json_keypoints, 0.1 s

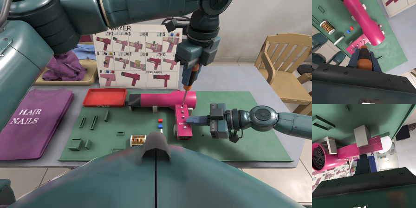R 354 -124 93, 24 86 -46, -96 27 0, 0. L 422 -106 236, 1 0 -100, 61 -79 1, 29. Base. Head 0 52. Camera 104 0 509, 62 0 -78, 0 -100 0
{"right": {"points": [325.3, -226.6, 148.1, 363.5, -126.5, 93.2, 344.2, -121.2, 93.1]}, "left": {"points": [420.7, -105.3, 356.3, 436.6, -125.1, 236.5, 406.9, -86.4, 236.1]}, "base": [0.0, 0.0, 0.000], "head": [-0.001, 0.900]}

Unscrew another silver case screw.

{"right": {"points": [325.2, -227.3, 145.8, 363.1, -127.6, 90.1, 343.9, -122.2, 90.1]}, "left": {"points": [420.6, -104.5, 356.0, 422.8, -114.7, 236.1, 420.1, -94.8, 236.0]}}
